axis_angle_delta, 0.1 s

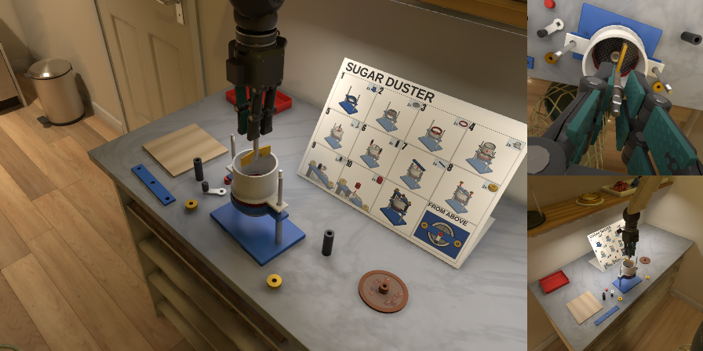R 533 -434 268, -3 1 -100, -50 -87 0, 13. Base. Camera -46 -654 680, 72 25 -65, 33 -94 0

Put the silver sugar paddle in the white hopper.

position: -0.1 0.0 -0.1; rotation: -0.08 -0.91 -0.41 0.6; gripper: 0.7
base: 0.0 0.0 0.0
